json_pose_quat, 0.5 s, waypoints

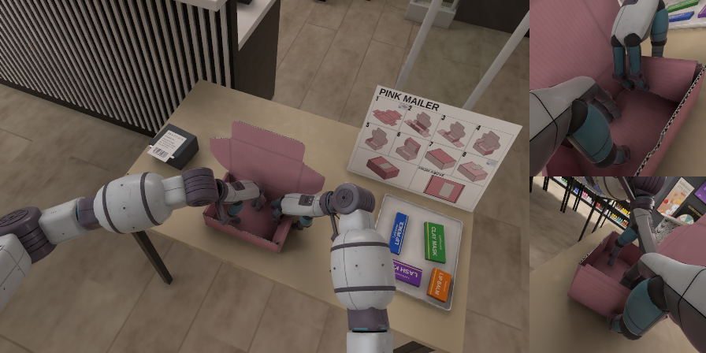R 770 -118 35, -1 17 -99, -1 99 17, 29, tips 22 35 152, 30 84 154, 6 86 154. L 756 13 23, -2 -7 -100, -89 45 -1, 54, tips 21 -21 153, 30 -95 154, 6 -96 153. Base. Camera 290 -219 993, 52 20 -83, 40 -92 3
{"right": {"position": [0.770, -0.118, 0.035], "rotation": [0.002, 0.007, -0.996, -0.085], "gripper": 0.029, "thumb": [0.022, 0.035, 0.152], "index": [0.030, 0.084, 0.154], "middle": [0.006, 0.086, 0.154]}, "left": {"position": [0.756, 0.013, 0.023], "rotation": [0.026, 0.522, -0.852, 0.023], "gripper": 0.054, "thumb": [0.021, -0.021, 0.153], "index": [0.030, -0.095, 0.154], "middle": [0.006, -0.096, 0.153]}, "base": [0.000, 0.000, 0.000]}

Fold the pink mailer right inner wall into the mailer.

{"right": {"position": [0.772, -0.123, 0.029], "rotation": [0.002, 0.007, -0.991, -0.131], "gripper": 0.006, "thumb": [0.022, 0.045, 0.151], "index": [0.029, 0.072, 0.152], "middle": [0.006, 0.081, 0.153]}, "left": {"position": [0.755, 0.012, 0.011], "rotation": [0.033, 0.518, -0.855, 0.020], "gripper": 0.055, "thumb": [0.021, -0.020, 0.153], "middle": [0.006, -0.096, 0.155]}}
